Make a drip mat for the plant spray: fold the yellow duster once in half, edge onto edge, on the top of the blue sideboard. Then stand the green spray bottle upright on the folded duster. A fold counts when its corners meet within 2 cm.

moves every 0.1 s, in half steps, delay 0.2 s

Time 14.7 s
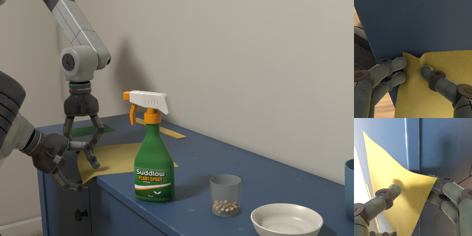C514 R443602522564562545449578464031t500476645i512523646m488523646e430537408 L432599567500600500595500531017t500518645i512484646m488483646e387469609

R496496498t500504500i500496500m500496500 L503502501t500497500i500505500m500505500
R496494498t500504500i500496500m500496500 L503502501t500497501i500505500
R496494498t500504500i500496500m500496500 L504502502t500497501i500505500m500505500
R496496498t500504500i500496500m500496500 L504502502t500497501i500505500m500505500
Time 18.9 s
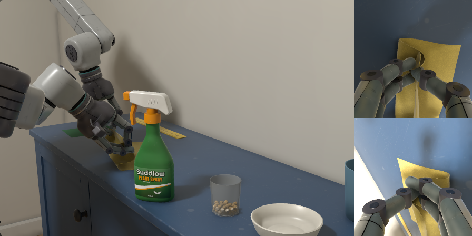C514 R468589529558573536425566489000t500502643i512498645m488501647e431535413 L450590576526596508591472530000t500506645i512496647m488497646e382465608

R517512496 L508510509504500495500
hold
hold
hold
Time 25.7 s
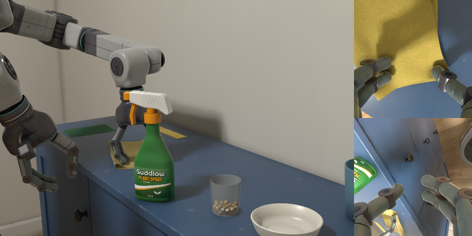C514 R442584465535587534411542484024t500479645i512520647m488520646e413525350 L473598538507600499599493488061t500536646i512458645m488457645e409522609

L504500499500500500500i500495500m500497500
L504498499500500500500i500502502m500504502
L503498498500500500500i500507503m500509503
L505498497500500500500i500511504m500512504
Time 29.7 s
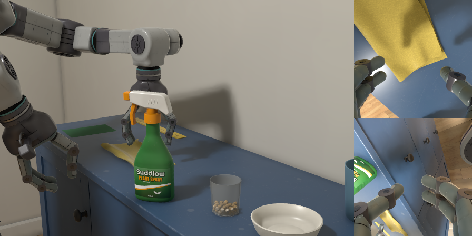C514 R442583465535587534411542484024t500479645i512520647m488520646e413525350 L479586538496600500599504488075t500547646i512454647m488455647e415527605

L494520509502500513500
L496518508501500512500
L501514504501500509500
L503510501
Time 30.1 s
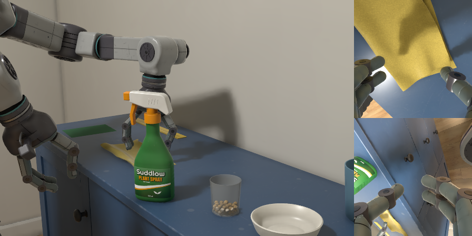C514 R442584465535587534411542484024t500479645i512520647m488520646e413525350 L478591540486599502598514488075t500547646i512454647m488455647e417531603

L507506495
L508506494
L508504494
L508502494
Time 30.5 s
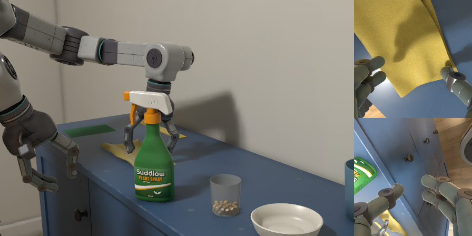C514 R442584465535587534411542484024t500479645i512520647m488520646e413525350 L479594541482598502598518488075t500547646i512454647m488455647e419533601

L508502494
L507502495
L502502496
L499504498
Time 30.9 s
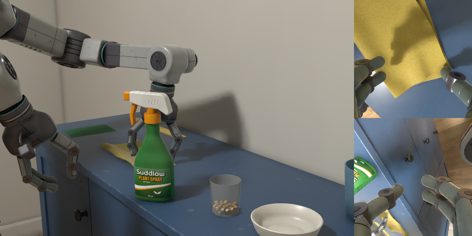C514 R442583465535587534411542484024t500479645i512520647m488520646e413525350 L481596539482598502598518488075t500547646i512454647m488455647e420535599

hold
L497500499
hold
hold
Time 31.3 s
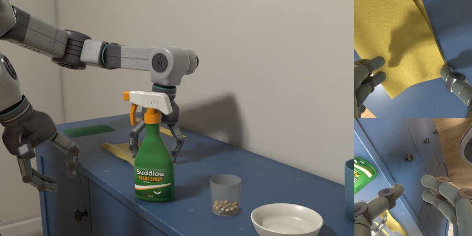C514 R442583465535587534411542484024t500479645i512520647m488520646e413525350 L482597539483598502598517488075t500547646i512454647m488455647e420535599

hold
hold
Lt500502500
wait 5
Lt500502500
hold
hold
Lt500502500
hold
L497498499
L497486499t500502500
L497472499t500502500
L499456498t500501500
L497448499t500499500
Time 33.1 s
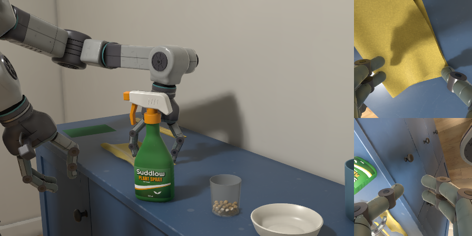C514 R442584465535587534411542484024t500479645i512520647m488520646e413525350 L482595539482598502598518488077t500548645i512454647m488455647e420535599

L496448498
L496456498
L499472498
hold
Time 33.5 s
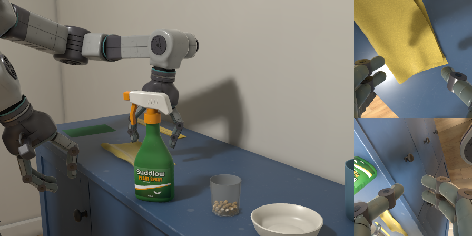C514 R442583465535587534411542484024t500479645i512520647m488520646e413525350 L482585539483598502598518488076t500548645i512454647m488455647e421532600

hold
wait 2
L498478487502486499500t500495500i500505500m500506500
L497458475502472496500t500489500i500511500m500511500
L499444467502468496500t500489500i500511500m500511500e522492490
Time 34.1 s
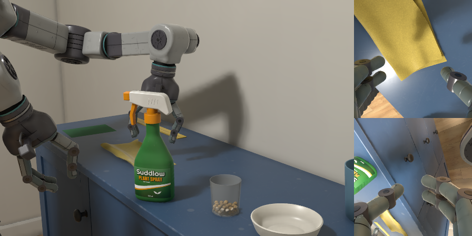C514 R442584465535587534411542484024t500479645i512520647m488520646e413525350 L482583539482598502598518488076t500548645i512454647m488455647e422532600

L500438461502466496500t500497500i500503500m500503500e528482488
L501432458502464496500t500487498i500510499m500510499e533472487
L499426457504464495500t500497500i500503500m500502500e534466486
L499426457504464495500t500489498i500509498m500509498e536466482
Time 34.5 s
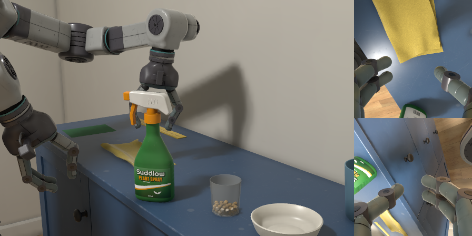C514 R442584465535587534411542484024t500479645i512520647m488520646e413525350 L482575534484599500599516507057t500538646i512463647m488464647e425530598

L500424454502464496500t500503501i500499500m500498500e539466478
L499428457502464496500e537464480
L500426454502462496500e537460477
L500428454502462496500e536458475
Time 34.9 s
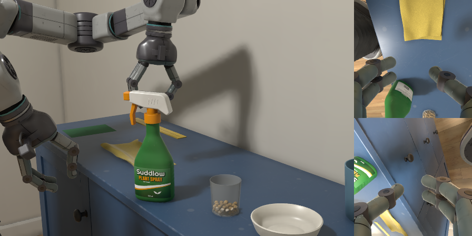C514 R442583465535587534411542484024t500479645i512520647m488520646e413525350 L483558524488599499592511537043t500530644i512470646m488470646e432522595

L500430454502464496500e535454473
L499438450502464496500e536454468
L501444441502464496500e535452466
L501456434502462496500e538452457
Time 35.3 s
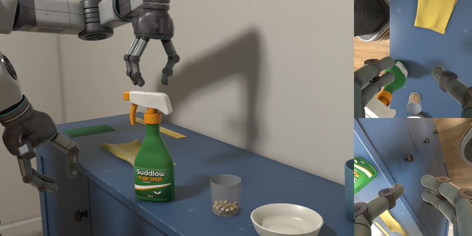C514 R442583465535587534411542484024t500479645i512520647m488520646e413525350 L483545515491600498581508558051t500535646i512467646m488466646e440513590

L502466428504464495500e538456452
L503478423504464495500e539462444
L502484421501464494500e535462445
L500496432501466494500e528476452
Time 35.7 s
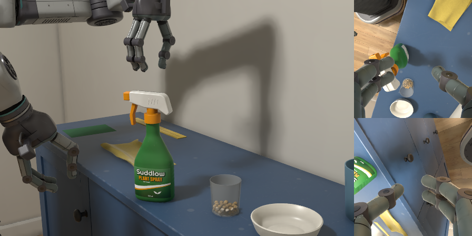C514 R442584465535587534411542484024t500479645i512520647m488520646e413525350 L484534501495600499560504580051t500535646i512467646m488466646e447503582

L500504447502468496500
L500520468501476497500
L500530486501486497500
L501530497499494498500
